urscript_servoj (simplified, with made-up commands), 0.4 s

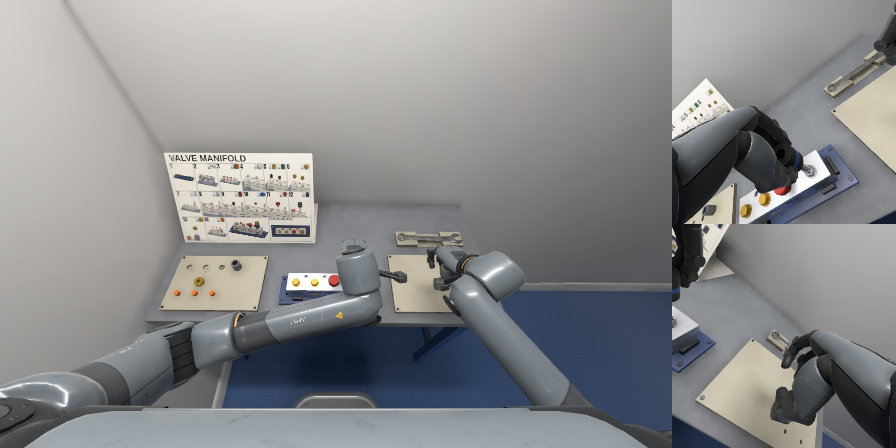R joints -19 39 -18 129 10 -63 34, 433 -270 147, -1 0 -100, 100 1 -1, 16, tips 17 24 107, 26 69 109, 6 44 75, -13 40 66. L joints 25 18 -68 107 -7 -88 77, 449 -57 153, 1 0 -100, -100 0 -1, 28, tips 17 -24 123, 25 -68 125, 6 -68 124, -13 -42 57. Torso joints 868. Base. Head 0 52. Camera 126 0 752, 62 0 -78, 0 -100 0
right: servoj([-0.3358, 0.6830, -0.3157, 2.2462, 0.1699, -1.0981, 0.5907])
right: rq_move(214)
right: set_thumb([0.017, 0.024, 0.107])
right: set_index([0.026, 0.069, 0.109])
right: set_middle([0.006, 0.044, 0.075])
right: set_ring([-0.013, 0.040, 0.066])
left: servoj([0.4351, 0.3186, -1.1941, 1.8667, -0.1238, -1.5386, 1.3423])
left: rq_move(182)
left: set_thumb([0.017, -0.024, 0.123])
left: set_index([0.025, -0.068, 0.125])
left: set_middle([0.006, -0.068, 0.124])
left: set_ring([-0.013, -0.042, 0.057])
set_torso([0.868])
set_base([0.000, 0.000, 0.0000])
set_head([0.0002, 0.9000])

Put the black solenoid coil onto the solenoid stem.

right: servoj([-0.3360, 0.6830, -0.3160, 2.2466, 0.1691, -1.0983, 0.5910])
right: rq_move(212)
right: set_thumb([0.017, 0.024, 0.108])
right: set_middle([0.006, 0.044, 0.074])
left: servoj([0.4291, 0.3196, -1.2001, 1.8585, -0.1309, -1.5274, 1.3480])
left: rq_move(221)
left: set_thumb([0.019, -0.042, 0.118])
left: set_index([0.024, -0.057, 0.122])
left: set_middle([0.006, -0.059, 0.121])
left: set_ring([-0.013, -0.041, 0.058])
set_base([0.000, 0.000, -0.0003])
set_head([0.0018, 0.8995])
